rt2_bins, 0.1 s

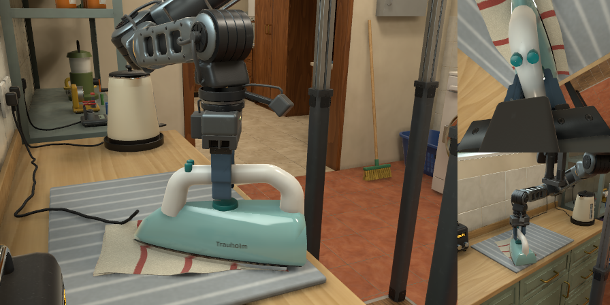R 580 240 123, 0 0 -100, -46 -89 0, 34. Camera 794 808 370, -35 -89 -30, -93 37 0

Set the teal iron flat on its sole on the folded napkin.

0 128 128 128 128 128 128 65
